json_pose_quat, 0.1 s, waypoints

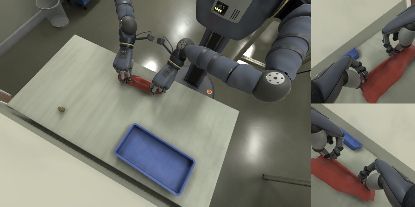R 502 -230 916, 23 20 -95, 92 28 28, 0, tips 13 48 122, 25 55 126, 6 61 124, -10 43 56, -22 42 51. L 484 -100 919, 26 -11 -96, -96 3 -27, 0, tips 16 -42 123, 23 -55 125, 6 -54 124, -10 -43 56, -22 -42 51. Camera 756 48 1536, -33 -16 -93, -54 84 5
{"right": {"position": [0.502, -0.230, 0.916], "rotation": [0.033, 0.582, 0.798, 0.151], "gripper": 0.000, "thumb": [0.013, 0.048, 0.122], "index": [0.025, 0.055, 0.126], "middle": [0.006, 0.061, 0.124], "ring": [-0.010, 0.043, 0.056], "little": [-0.022, 0.042, 0.051]}, "left": {"position": [0.484, -0.100, 0.919], "rotation": [0.058, -0.682, 0.716, -0.133], "gripper": 0.000, "thumb": [0.016, -0.042, 0.123], "index": [0.023, -0.055, 0.125], "middle": [0.006, -0.054, 0.124], "ring": [-0.010, -0.043, 0.056], "little": [-0.022, -0.042, 0.051]}}

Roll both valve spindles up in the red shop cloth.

{"right": {"position": [0.507, -0.230, 0.913], "rotation": [0.021, 0.585, 0.799, 0.137], "thumb": [0.017, 0.061, 0.116], "index": [0.021, 0.042, 0.122], "middle": [0.006, 0.056, 0.121]}, "left": {"position": [0.492, -0.099, 0.915], "rotation": [0.045, -0.684, 0.718, -0.122], "thumb": [0.016, -0.047, 0.122], "index": [0.022, -0.051, 0.123], "middle": [0.006, -0.053, 0.123], "little": [-0.021, -0.041, 0.052]}}
